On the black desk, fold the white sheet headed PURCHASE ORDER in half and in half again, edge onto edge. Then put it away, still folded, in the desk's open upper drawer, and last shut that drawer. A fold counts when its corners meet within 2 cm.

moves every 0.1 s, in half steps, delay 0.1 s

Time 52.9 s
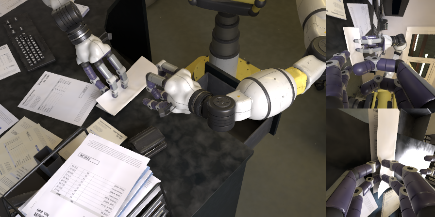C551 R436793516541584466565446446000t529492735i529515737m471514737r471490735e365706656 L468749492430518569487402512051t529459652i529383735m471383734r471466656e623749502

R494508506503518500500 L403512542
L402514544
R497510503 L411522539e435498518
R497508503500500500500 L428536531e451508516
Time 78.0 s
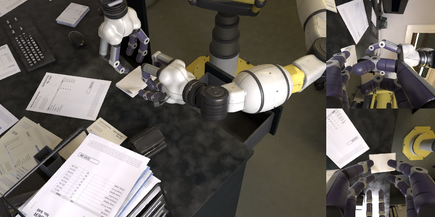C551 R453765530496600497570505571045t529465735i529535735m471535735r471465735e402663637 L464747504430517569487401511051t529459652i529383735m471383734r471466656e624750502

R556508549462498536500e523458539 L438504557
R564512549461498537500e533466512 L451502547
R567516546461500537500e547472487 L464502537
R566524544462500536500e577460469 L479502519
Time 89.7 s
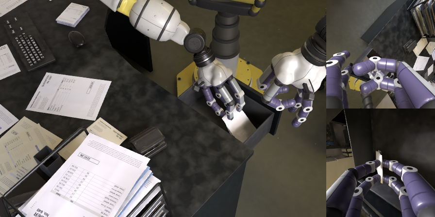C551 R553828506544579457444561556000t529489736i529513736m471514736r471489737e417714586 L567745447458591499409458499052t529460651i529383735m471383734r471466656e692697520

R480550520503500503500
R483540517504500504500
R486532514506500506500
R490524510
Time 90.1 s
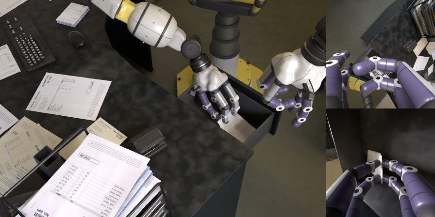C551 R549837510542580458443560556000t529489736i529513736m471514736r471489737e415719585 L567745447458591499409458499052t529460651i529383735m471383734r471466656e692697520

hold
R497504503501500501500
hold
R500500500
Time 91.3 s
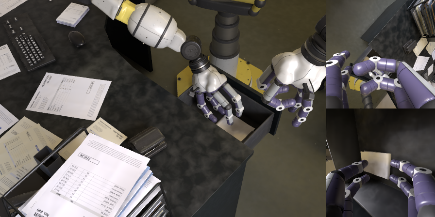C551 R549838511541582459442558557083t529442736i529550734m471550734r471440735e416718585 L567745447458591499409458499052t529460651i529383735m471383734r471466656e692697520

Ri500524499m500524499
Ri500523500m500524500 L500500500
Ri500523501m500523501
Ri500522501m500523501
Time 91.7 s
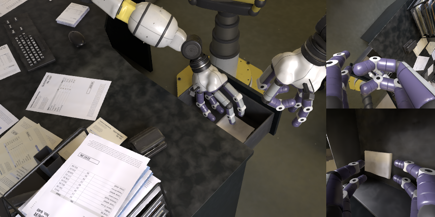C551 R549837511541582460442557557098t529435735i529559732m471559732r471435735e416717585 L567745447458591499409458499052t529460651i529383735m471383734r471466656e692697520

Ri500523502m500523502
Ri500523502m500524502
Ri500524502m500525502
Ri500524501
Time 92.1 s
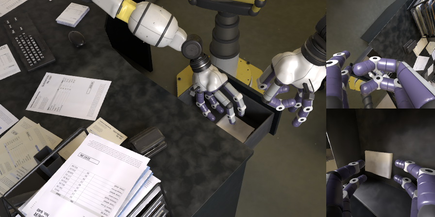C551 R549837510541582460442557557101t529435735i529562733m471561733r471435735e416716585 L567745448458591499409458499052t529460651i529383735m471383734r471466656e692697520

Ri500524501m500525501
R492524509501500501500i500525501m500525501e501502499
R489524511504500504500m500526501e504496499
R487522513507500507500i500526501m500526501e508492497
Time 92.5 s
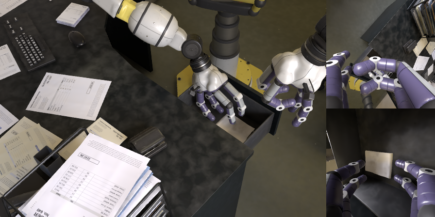C551 R549836511540583460441556558102t529435735i529563734m471563734r471435735e418714585 L567745448458591499409458499052t529460651i529383735m471383734r471466656e692697520

R485524513509500508500m500525501e514494494
R485522513507500510500m500525500e513490496
R483522514507500510500m500524500e513492496
R483522514507502507500i500521500e508496497
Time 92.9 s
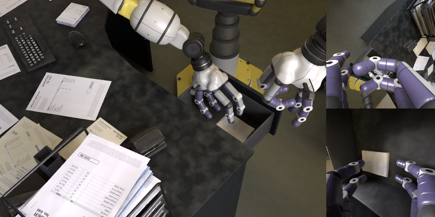C551 R546836513535587465438549561107t529435735i529568735m471567735r471435735e421710585 L568745448458591499409458499052t529460651i529383735m471383734r471466656e692697520

R483522514507502507500i500519500m500521500e511492497
R486520514509500508500i500517500m500518499e514496494
R486514514509500508500i500515500m500517499
R486502511510500510500i500512500m500514500
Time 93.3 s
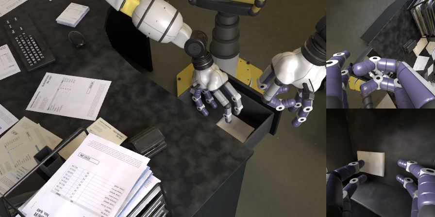C551 R544837516529591471435541564113t529435735i529573735m471574735r471435735e424707584 L567745447458591499409458499052t529460651i529383735m471383734r471466656e692697520

R489488509509500511500i500508500m500508500 L499500499
R494468503510500513500i500501500m500501500
R501452501513500513500i500487500m500486500
R507450493516500515500i500484500m500483500
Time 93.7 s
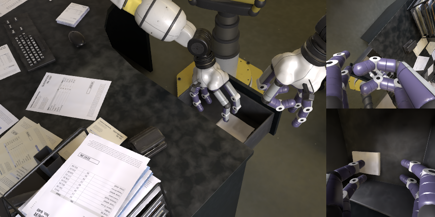C551 R541833517522595478433531567120t529435735i529581735m471583735r471435735e428703584 L567745447458591500409458499052t529460651i529383735m471383734r471466656e692697520

R514458489517500517500i500486499m500485500
R520466483517500520500
R522472480516500518500
R524476479514500517500i500499500
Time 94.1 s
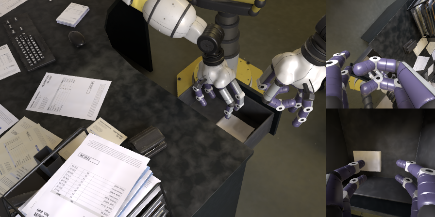C551 R543825516512598488430517570105t529435735i529566734m471566735r471435735e437702581 L567745447458591499409458499052t529460651i529383735m471383734r471466656e692697520

R521482481513500515500e573498479
R517486486510500513500e563498484
R514488489507500510500e547498490
R507492493e525498494
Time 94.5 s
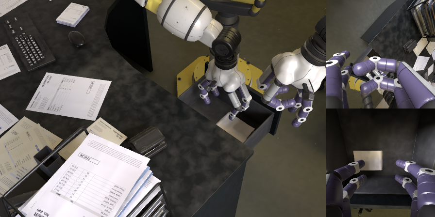C551 R547821512501600499429502570104t529435735i529565734m471565735r471435735e453702576 L567745447458591500409458499052t529460651i529383735m471383734r471466656e692697520

Re510496498
R500502500
hold
hold
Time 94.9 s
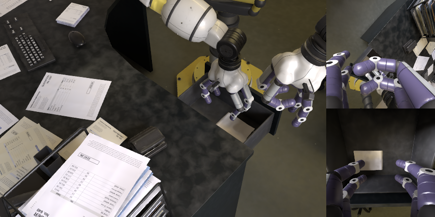C551 R547820512500600500429500570104t529435735i529565734m471565735r471435735e454702575 L567745447458591499409458499052t529460651i529383735m471383734r471466656e692697520

hold
R517512488t500501500i500498500m500498500r500502500
R538528475t500505499i500493499m500493499r500507499
R555544464503498500500t500501500i500498500m500498500r500502500
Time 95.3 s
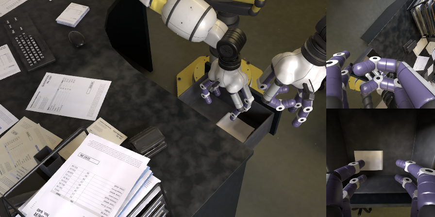C551 R548821511500600499429501571104t529435735i529565734m471565735r471435735e455702575 L567745447458591499409458499052t529460651i529383735m471383734r471466656e692697520

R559552460t500506499i500492499m500492499r500508499
R542556471t500500501i500500501m500499500r500500501
R522556486t500504500i500494500m500494500r500506500
R507554496t500500501i500502501m500502501r500498501
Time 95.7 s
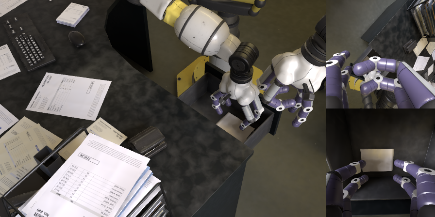C551 R559832504500600503428498570094t529439735i529559734m471558734r471441734e469715569 L567745447458591499409458499052t529460651i529383735m471383734r471466656e692697520

R501550499m500502500
R500542500t500499500m500503500r500497500
R500532500
R499526501
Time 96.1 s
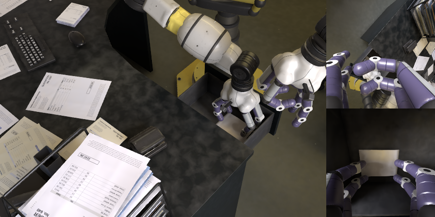C551 R560841503500600501428499570094t529440735i529559735m471560735r471440735e469718568 L567745447458591499409458499052t529460651i529383735m471383734r471466656e692697520

R499522501
Ri500501500
R500508500
hold
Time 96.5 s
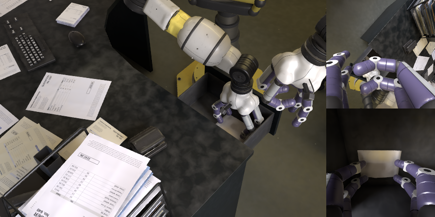C551 R560844504500600501428500570094t529440735i529559734m471559734r471440734e469720567 L567745447458591499409458499052t529460651i529383735m471383734r471466656e692697520

R500506500
R500496500i500502500m500501500
R499482501m500502501e499482504
R497462500
R497442500
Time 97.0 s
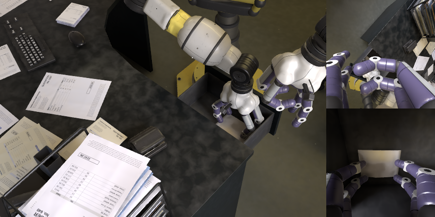C551 R560842504500600500428500570095t529440735i529561734m471561735r471440734e469717568 L567746447458591499409458499052t529460651i529383735m471383734r471466656e692697520

R494424503i500499500m500499500
R493412507
R492406511
R490406516
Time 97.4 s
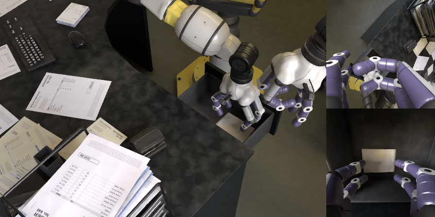C551 R558826504501600499428501570095t529440735i529561734m471561735r471440734e465708571 L567745447458591499409458499052t529460651i529383735m471383734r471466656e692697520

R485408524e480444523
R482414533
R481414537
R479414538
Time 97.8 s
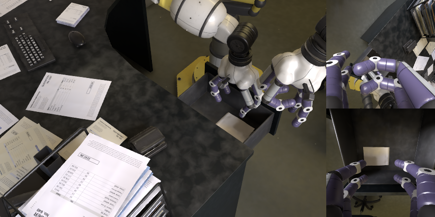C551 R556810509501600499428501570095t529440735i529560734m471561735r471440734e461698575 L567745447457590499410457499052t529460651i529383735m471383734r471466656e692697520

R481422534
R485432530
R488444524
R490458519
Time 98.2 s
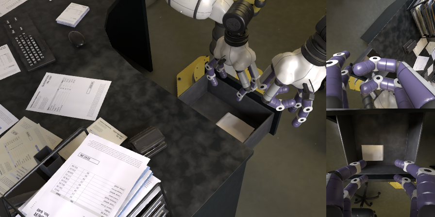C551 R552793516501600498428502570095t529440735i529560734m471561735r471440734e454689581 L567745447457591499409457499052t529460651i529383735m471383734r471466656e692697520

R493476510
R499492504
hold
hold
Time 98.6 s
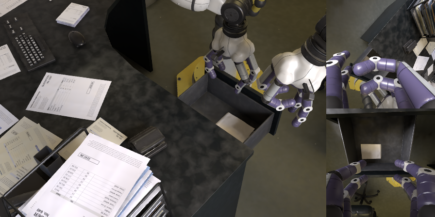C551 R551787519501600500428501570095t529440735i529560734m471561735r471440734e453686583 L567745447458591499409458499052t529460651i529383735m471383734r471466656e692697520

R472490506500506500500e479482516
R441478515497514500500e447472532 L501502504
R408464522494520497500e414462551 L507508527499498501500
R393460527496524496500 L513518552500498503500
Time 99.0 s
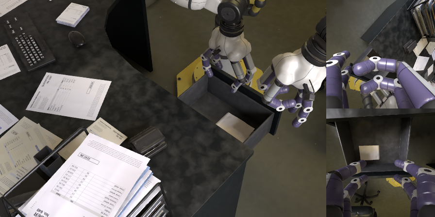C551 R543785521500600498433501574095t529440735i529560734m471561735r471440734e444681589 L567746448457590499410457499052t529460651i529383735m471383734r471466656e694697521

R383456528496528496500 L522528580500498506500
R383454528497528497500 L525532597500498508500e592524540
R383456528499528499500 L530536607500496508500e595526546
R383454528500528500500 L532536607503496508500e590530546
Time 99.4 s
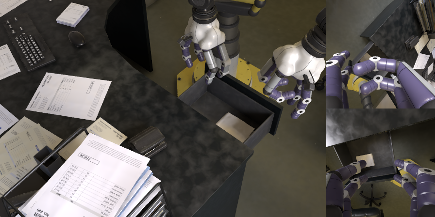C551 R520776526503600493448508585095t529440735i529560734m471561735r471440734e422675604 L571751464454589496411454498052t529460651i529383735m471383734r471466656e711701529

R383458528500528500500 L530536607504498507500e581536543
R382458530499528501500 L531538606504498507500e577538544
R386456528499526501500 L528534606504500507500e570538543
R386456528499526501500 L530536604504500507500e568542544
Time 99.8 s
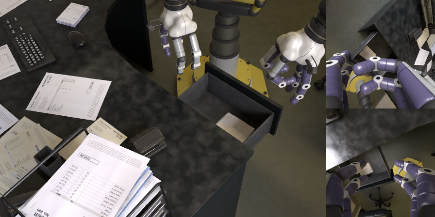C551 R497767532504599489466512593095t529440735i529560734m471561735r471440734e404672622 L577759486449586493414449495052t529460651i529383735m471383734r471466656e728709539

R387462532501526501500 L530538604504498507500e564544546
R387468544504528501500 L525544603506498506500e559544543
R390472555509528503500 L507562585507494501500e533530524
R395480562511528503500e460498573 L484582557506492497500e500512497
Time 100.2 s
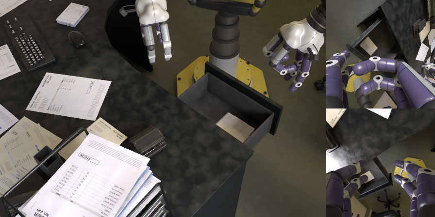C551 R474760539503599487485513598095t529440735i529560734m471561735r471440734e391672640 L582766506445583492417445492052t529460651i529383735m471383734r471466656e740717547

R393486566514528503500e463502570 L465604536506488491500e473494471
R398486565516528504500e465506567 L458604523504486490500e454482455
R407486561514524505500e471508558 L456606519506486489500e443478447
R417490553513522504500e478508548 L456602513504486490500e437480447
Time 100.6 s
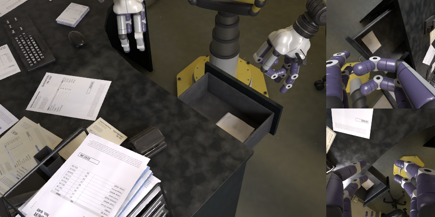C551 R453756553502600494505506600095t529440735i529560734m471561735r471440734e382675656 L575787513450586489416449483052t529460651i529383735m471383734r471466656e732715540

R434490542510518504500e483504537 L456576496500490494500e440482453
R451494533510512504500e490502524 L456546476499494499500e449488461
R472496520507506504500 L450516451496498510500e470502473
L447496437496502521500e491522486
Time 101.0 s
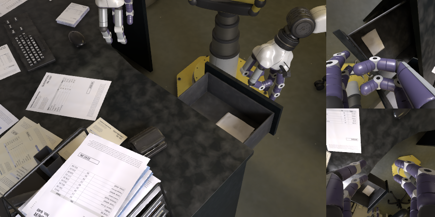C551 R441755562501600499515501599095t529440735i529560734m471561735r471440734e378677663 L567801511454588487415452477055t529460651i529380734m471383734r471466656e721713531

L443480424492504531500i500504502e508536494
L442482419488506536500e517548497
R499502499 L442482419485506538500e518550498
L445484419485508541500e520554500
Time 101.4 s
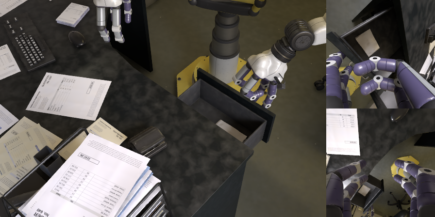C551 R440755562500600500516500599095t529440735i529560734m471561735r471440734e379676663 L555798497440578485424438479063t529460651i529372730m471383734r471466656e721718529

L451484424486508545500e523560503
L458486428486506545500
L465488433486506545500i500506503
L471492438488506544500
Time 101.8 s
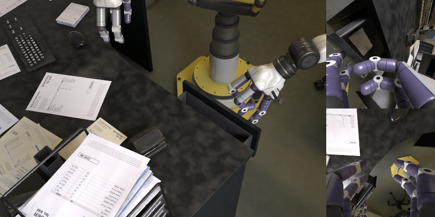C551 R440755562499600500516500599095t529440735i529560734m471561735r471440734e379676663 L544794483422561484441420486063t529460651i529372730m471383734r471466656e723728528

L474496444488504541500
L477498449489504537500e508572497
L475498456492502526500e491552489
L470496459e483538483
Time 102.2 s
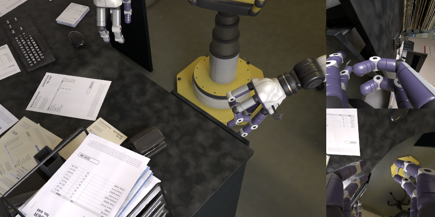C551 R440755562499600500516500599095t529440735i529560734m471561735r471440734e379676663 L539793474411544484457410491063t529460651i529372730m471383734r471466656e723737527

L467500465e471526478
L469496469
L473498473
L476498476
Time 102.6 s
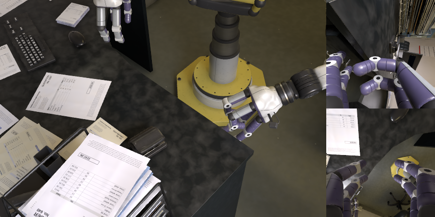C551 R440755562499600500516500599095t529440735i529560734m471561735r471440734e379676662 L533792466410540484461408492063t529460651i529372730m471383734r471466656e717741522

L479498479i500505502
L481498482
L481498482
L483498483
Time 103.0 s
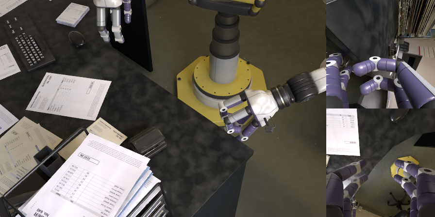C551 R440755562499600500516500599095t529440735i529560734m471561735r471440734e379676662 L529792463410539483462408492063t529460651i529372730m471383734r471466656e713741520

L484498485
L487498487
L489498489i500504502
hold
